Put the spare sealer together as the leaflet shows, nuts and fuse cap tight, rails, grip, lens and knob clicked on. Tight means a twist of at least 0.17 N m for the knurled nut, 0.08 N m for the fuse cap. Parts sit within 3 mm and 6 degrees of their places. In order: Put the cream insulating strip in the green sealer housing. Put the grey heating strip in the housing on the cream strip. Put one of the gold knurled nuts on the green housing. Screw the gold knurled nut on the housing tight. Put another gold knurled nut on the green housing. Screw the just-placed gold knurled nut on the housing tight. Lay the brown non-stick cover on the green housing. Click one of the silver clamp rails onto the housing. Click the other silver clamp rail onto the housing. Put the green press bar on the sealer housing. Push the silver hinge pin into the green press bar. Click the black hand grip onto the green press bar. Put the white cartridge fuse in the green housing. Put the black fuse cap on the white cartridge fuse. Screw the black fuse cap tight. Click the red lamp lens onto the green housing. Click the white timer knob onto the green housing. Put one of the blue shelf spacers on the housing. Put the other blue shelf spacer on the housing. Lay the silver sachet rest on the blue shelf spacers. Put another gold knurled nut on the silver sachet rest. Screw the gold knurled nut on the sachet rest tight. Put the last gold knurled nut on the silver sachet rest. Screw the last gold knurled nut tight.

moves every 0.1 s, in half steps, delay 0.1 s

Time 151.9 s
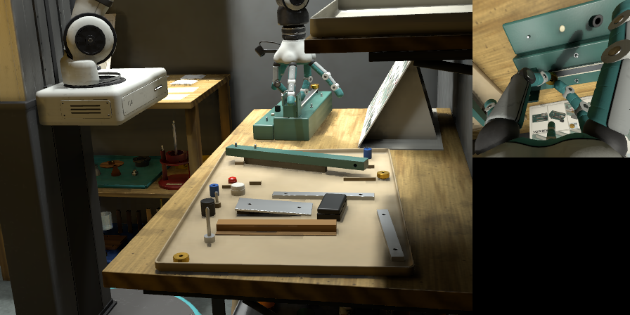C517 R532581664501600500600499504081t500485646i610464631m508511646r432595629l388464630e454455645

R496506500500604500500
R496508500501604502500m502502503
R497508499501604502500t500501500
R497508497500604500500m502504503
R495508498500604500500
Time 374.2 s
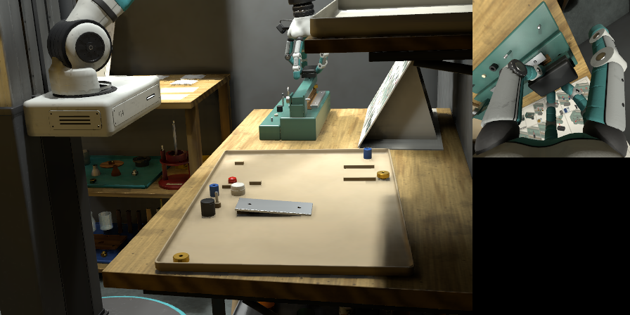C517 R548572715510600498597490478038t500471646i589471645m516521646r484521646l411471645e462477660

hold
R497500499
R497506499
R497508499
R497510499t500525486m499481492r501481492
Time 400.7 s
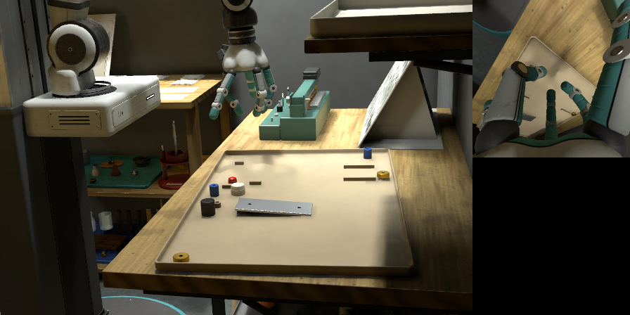C517 R501576610506600498591494459036t500474647i612463629m516521647r485521647l388464629e420447620

R466512367497510499500
R463512366496508500500
R465512366496508500500
R465512366497508499500
R465512366498508501500
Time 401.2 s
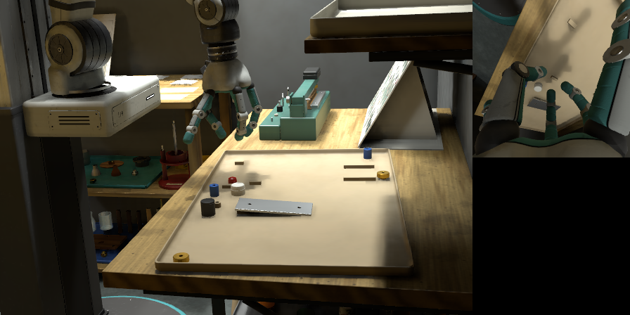C517 R491579574507600497587493452036t500474647i612463629m516521647r485521647l388464629e422448613

R465512366498510501500
R466514367497510499500
R467516371496508500500
R472522393496506500500
R480534426498504501500
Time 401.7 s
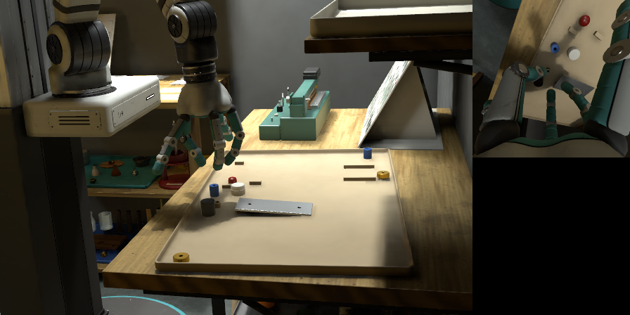C517 R481583539507600496583492445036t500474647i612463629m516521647r485521647l388464629e428452598

R489530461498504501500
R497516486
hold
R500498500
hold
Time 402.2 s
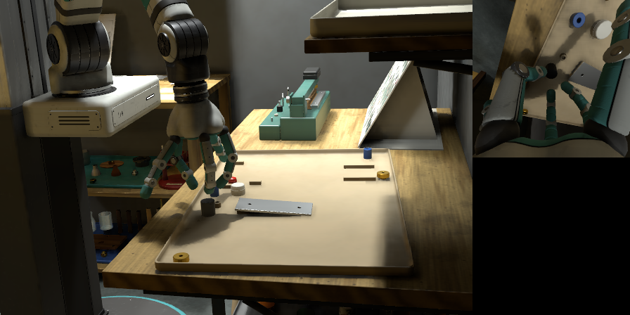C517 R479589528507600495582491443036t500474647i612463629m516521647r485521647l388464629e431456590

R500506500
R501520502
R500528500
R500526500
R502522499
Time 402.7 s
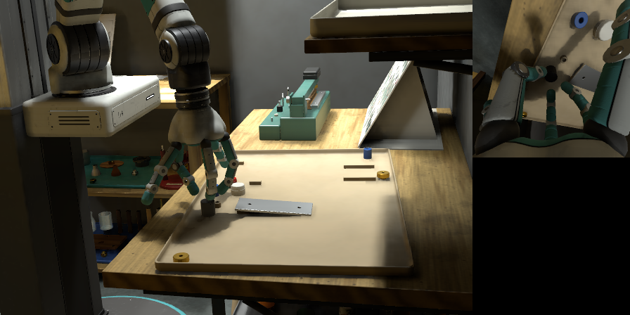C517 R479593528507600495582491443036t500474647i612463629m516521647r485521647l388464629e432457588

R502520499
R500514500
hold
hold
hold
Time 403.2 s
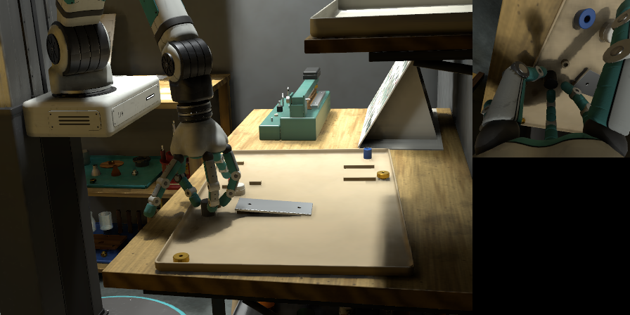C517 R479597528507600495582491443036t500474647i612463629m516521647r485521647l388464629e435459585

hold
hold
R499500503
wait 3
Rt500504500m498497500r502497500
Rt500505500m497496500r503496500
Rt500505500
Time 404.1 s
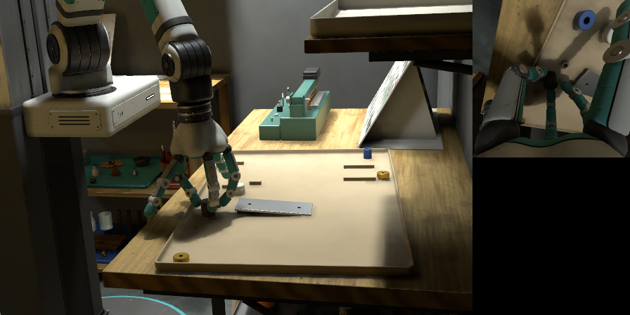C517 R479598528507600495582491443031t500477647i612463629m514520647r486519647l388464629e435459585

Rt500505500m497496500r503496500
Rt500505500m497496500r503496500
Rt500506500m497496500r503496500
Rt500500499m497496500r500500499
Rt500506497m497496498r503495497
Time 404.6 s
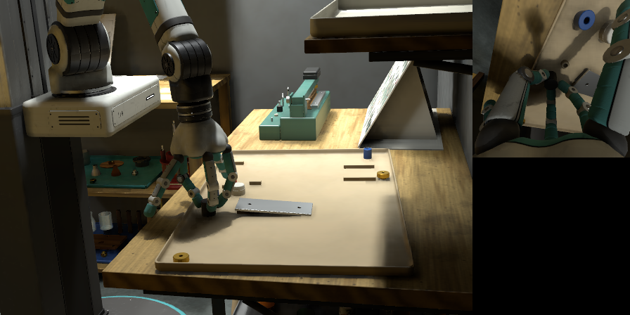C517 R479597528507600495582491443023t500481648i612463629m511516648r488517648l388464629e435459586

Rt500515492i496501504m493490493r508489493l502500502
Rt500522487i494502505m489486489r512484489l504501504
Rt500518490m492489492r510487492l506502505
Ri494502505r508487492l506502505
Rt500516490i494502505l506502505
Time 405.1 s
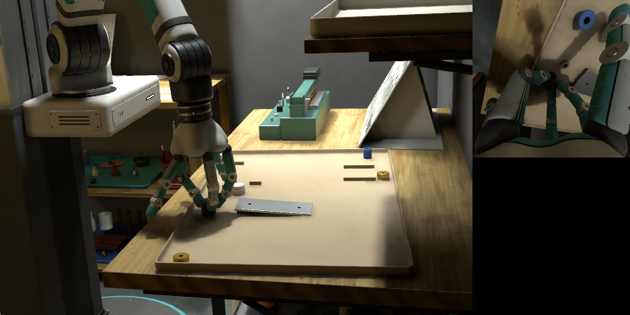C517 R479598528507600495582491443019t500483647i606465635m510514646r490516646l393465634e435459585

R498490501i494502504r508486492l506502505
R496478501i494502504l506502504
R494466502i494502504l506502504
R494456502i493502504r507486492l506502504
R497462503l507502504
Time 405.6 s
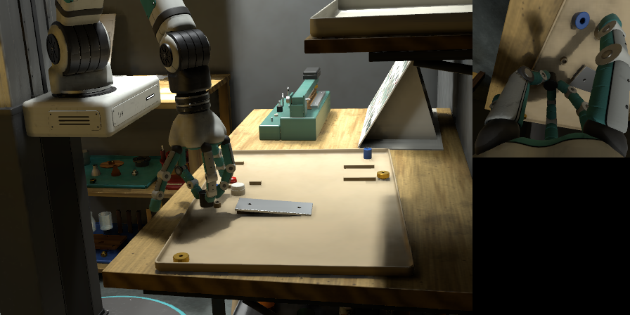C517 R479592528507600495582491443019t500483646i599468640m510514646r489516646l400467639e433457588

Ri494502503l507502504
R498496501i494502503l507502504
Rl506502503
hold
R504496516500498500500
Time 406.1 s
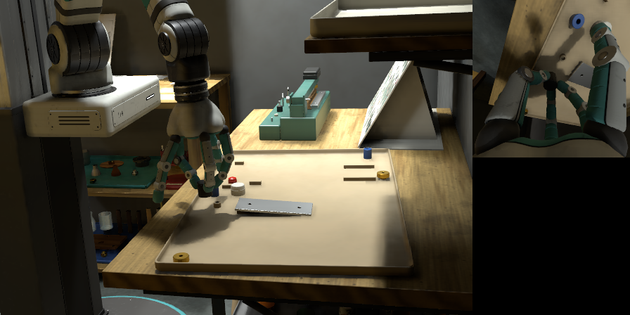C517 R479589529507600495582491443019t500483646i590471645m510514646r489515646l410471645e431455591

R511494545500496500500
R518490581500494500500
R527488610500492500500
R531486625500492500500t500518490m492489493r508485492
R532486631501492502500t500520488m491487491r509483490
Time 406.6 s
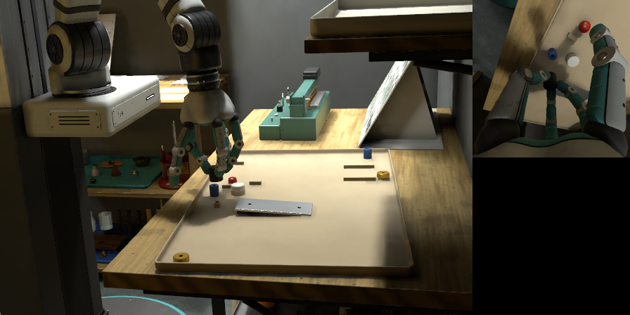C517 R484587548507600495584491447019t500483646i589471645m510514646r489515646l411471645e429452599

R532486631503492501500t500522486m490485489r510482488
R533486631502492499500t500523485r511481487
R533486631502492499500
R532486633503490501500r511481488
R532488631503490501500
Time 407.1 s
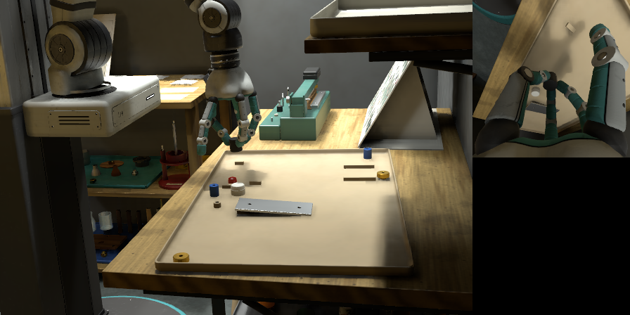C517 R494583584506600495588492454019t500483646i589471645m509513645r489515646l411471645e424448614

R533486631503492501500
R533486631503492501500
R533486631504492500500
R533486631504492500500
R533486631503490501500
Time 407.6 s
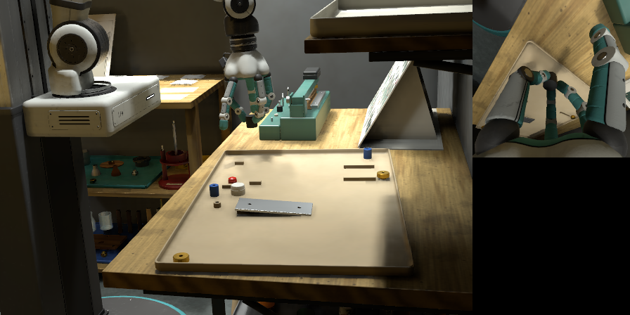C517 R504579624505600495592493461019t500483646i589471645m509513645r489515646l411471645e426448622

R534486633503490501500
R534486633503492501500
R533486631503492501500
R533486631504492500500
R535486630504490499500
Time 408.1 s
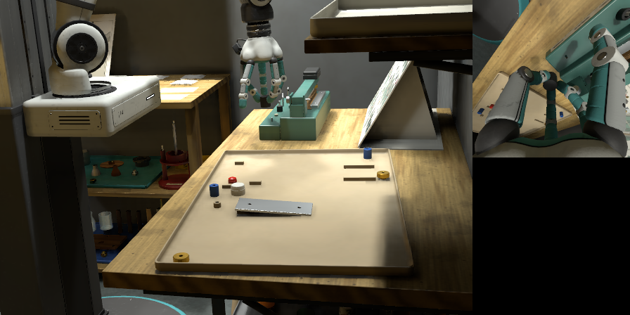C517 R513576656505600496595494468019t500483646i589471645m509513645r489515646l411471645e433451630

R535486630502490499500
R532494621503492501500
R526508606503494501500m491486490r510480487
R517520573503496501500
R508526531502498499500
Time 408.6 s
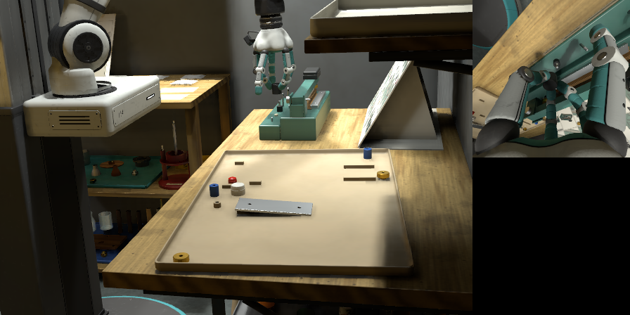C517 R522577689504600496597495476019t500483646i589471645m509513645r489515646l411471645e447459646

R501520504
R499508496t499518489i499501501m494490494r507484491
Rt499517490m495491495r507485492
Rt499517490i499500500
Rt499517490
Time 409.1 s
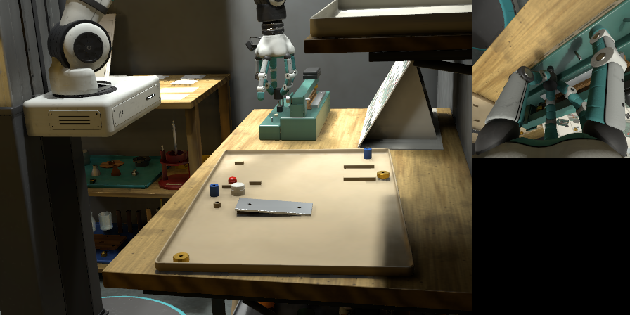C517 R522580690504600497597495476019t500483646i589471646m510514646r488515647l411471645e448460647

hold
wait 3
R499504496499500503500
R499512496
R499516498499500503500
R497516499
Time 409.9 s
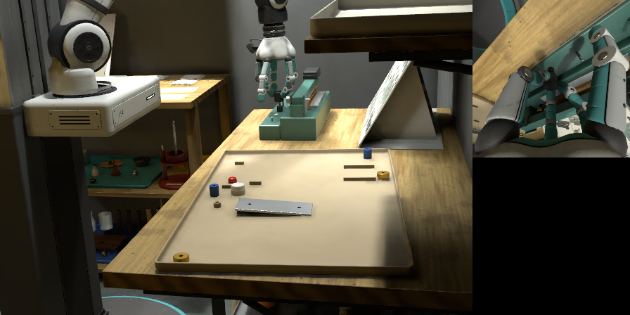C517 R523582690503600496597497476019t500483646i588471645m510514646r488515647l411471645e450462648

R497516499
R497516499
hold
R497504497t499518489i501500500r508484490
Rt499520488m493488494r510483489
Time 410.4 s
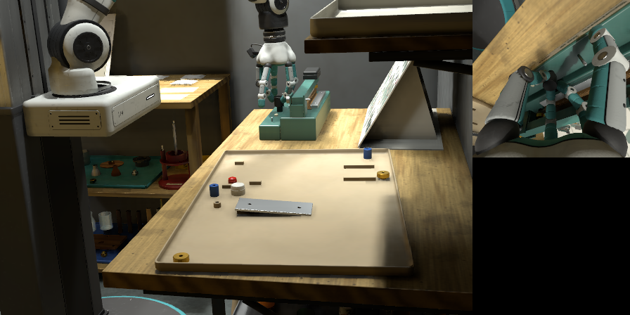C517 R523585690503600496597496476019t500483646i588471645m509514645r488515646l411471645e451462648

Rt499522486m492487492r511481488
Rt499524484m492486491r511481487
R499502498t499524485
Rt499523485
R499500496t499523485m492487492
R500500496t499523485
R501500497t499523485m493487492
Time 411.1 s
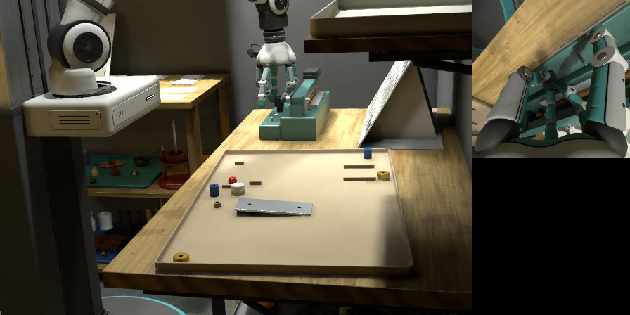C517 R523585690503600496597497476018t500483646i589471645m509513645r489514646l411471645e451463648

R501500502t499521487i499500500m494488493r509482489
R497498503t499517490m496492496r507485492
R494496502t499517490
R494496500t499517490r507485491
R493498498t499519488i501500500m494489493r509483489
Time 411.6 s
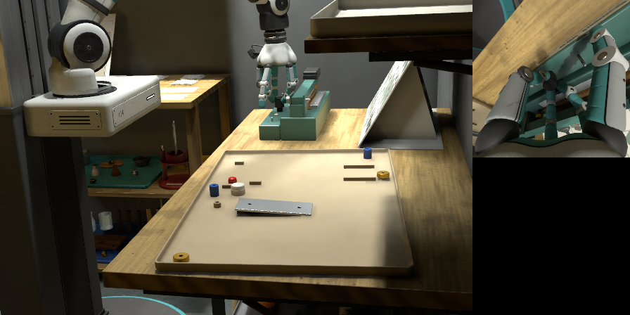C517 R523586690502600496597497476019t500483646i588471645m510514646r488515647l411471645e451463649

R492498497t499521487m493487492r510481488
R493498494t498523485m492485491r511480486
R496498495t498523485m492486491
R498498494t498523485r511479486
R499498496t499523485
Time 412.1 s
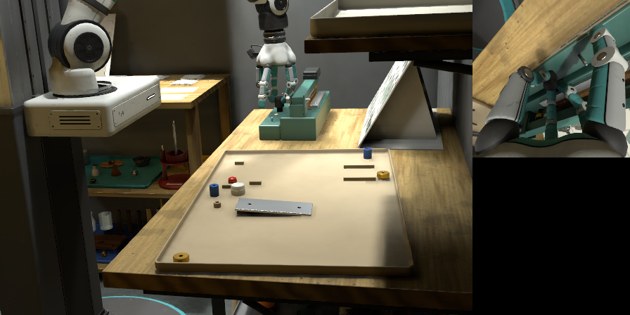C517 R523586690503600496597496476019t500483646i589471645m510514646r489515646l411471645e451462648

R499498498t499523485
R498498501t499521487m493488493r509481488
Rt499517490i499500500m496492495r506484491
Rt499517490
R497500499t499517490
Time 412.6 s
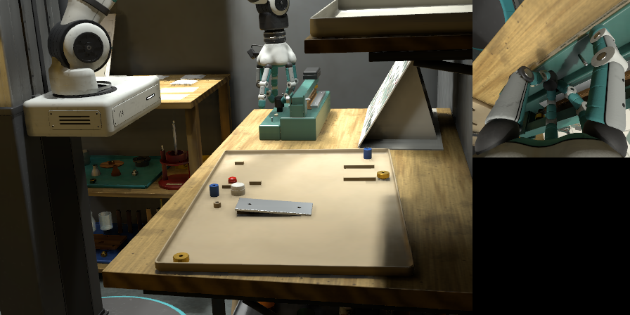C517 R523586690502600496597497476019t500483646i589471645m510514646r489515646l411471645e451463648

Rt499517490
Rt499517490i501500500
Rt499518489m495490494r507482489
Rt499517490m495491495r507483490
Rt499514492m496492496r506487492
Rt500505498m499497499r502495498
Rt500499500m500501500r499500500
Rr499500500
Rt500499500m501501500r499500500
Rm501500499r499500499
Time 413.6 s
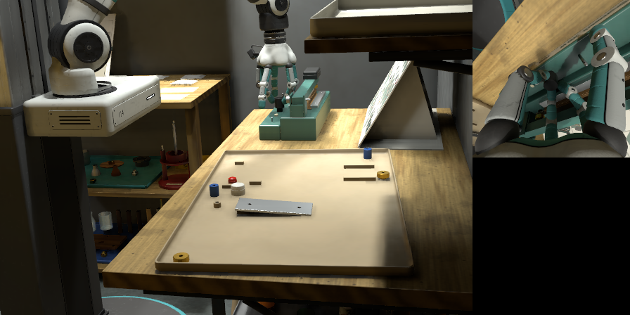C517 R523586690502600496597497476024t500481647i589471645m511516647r488518647l411471645e451463648

R497498499t500498499m502502499r498501499
Rt500497499r498501499
Rm501501500r498501500
Rt500499500r500501500
Rt500499501i510497495r501500501l490497495
Ri515495491l484495491
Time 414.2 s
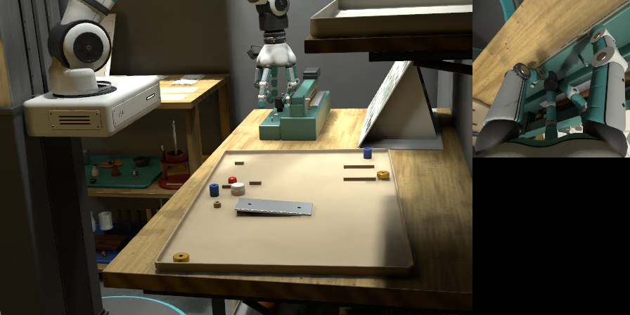C517 R523586690502600496597497476028t500479646i589471645m513518646r487519646l411471645e451463648

Ri515495491r500499500l482494489
Ri512496491m500501500l487496491
Ri510497492m500501501l491497493
R497496499i507498494
R499486496503500501500l497499497
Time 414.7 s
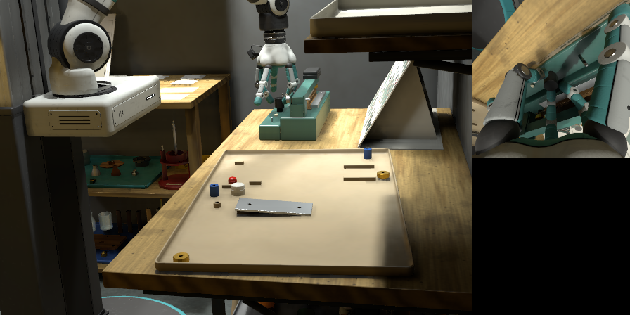C517 R523586690502600496597497476029t500478647i609465633m513518646r487518647l391464633e451463648

R499474496505500502500l497499497
R499470496505500502500l497499497
R499474496503500503500i501500499l496499496
R499482498
R499492498
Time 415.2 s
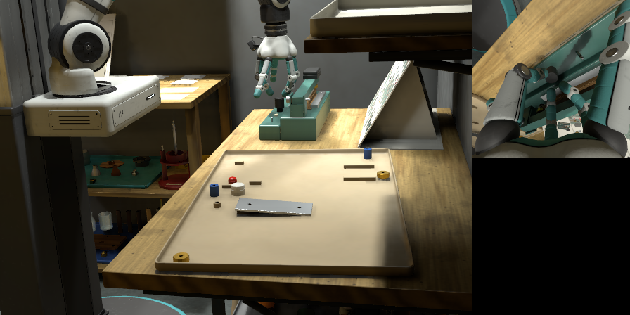C517 R523580689500600500597500476029t500478647i612464630m513519647r487518647l390464632e449461646

Rl497499497
R497498499502500499500
R497498499
Rl496499496
R497498499500496500500t500502500m499498500r501499500l498499498
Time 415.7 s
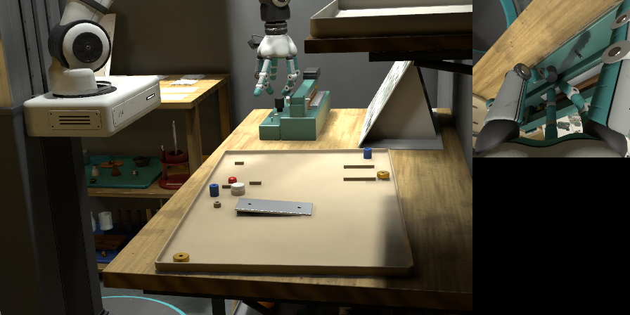C517 R523580689500600500597500476029t500478647i612464630m513519647r487518647l390464631e449461646

R497498499500476500500t500505500m497495500r503496500
R499498498500454500500t500505500
R499500498500444500500t500505500m496495500r503496500
R497502499500442500500t500504500m497496500r503496500
R497514499500442500500t500504498m497497498r502497498
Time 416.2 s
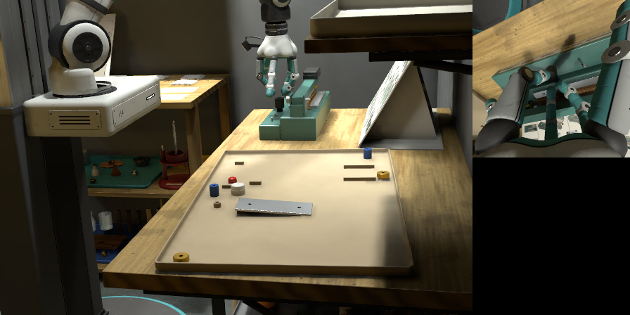C517 R523580689500600500599500510018t500484647i612464630m510514647r490514647l389464631e449461646

R497524499500454500500t500510495i496501504m494492495r506492496l501501500
R499518498500512500500t500501500i500499500m499499499r500499500l498500498
R497508497500572500500t500504498i499500501m497496498r503497498l499500499
R497508497500602500500t500505498i498500501m496495498r503496498l499500499
R497508499500608500500t500506497i496502504m496494497r503495497l501500501
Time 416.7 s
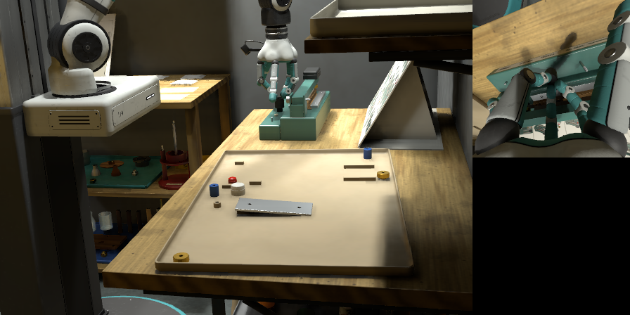C517 R523583689500600500600500490011t500487645i611464631m508511646r492512646l392465633e451462647

R497508499500608500500i495502504m495494497r504495497l503501502
R497508499501608502500t500507496i494502505m495493496r504494496l503501502
R497502499501568502500t500508496i494502505r505494496l504501503
R496490500500484500500i494502505l506502504
R496480500500420500500t500507496i494502504l506502504
